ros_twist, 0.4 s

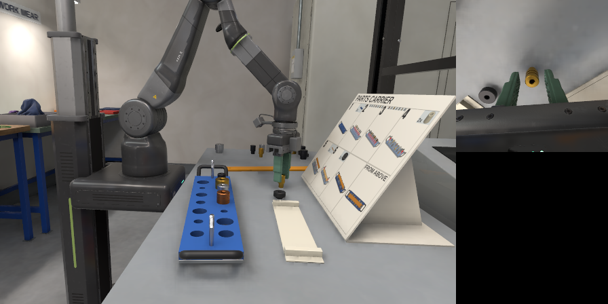R 489 -122 34, 0 0 -100, 55 83 0, 37. Base. Camera 380 -954 264, -5 98 -20, 100 6 2

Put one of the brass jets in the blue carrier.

twist: {linear: {x: 0.001, y: 0.002, z: -0.004}, angular: {x: 0.00, y: 0.00, z: 0.00}}
gripper: {position: 0.000}
cmd_vel: {linear: {x: 0.000, y: 0.000}, angular: {z: 0.000}}
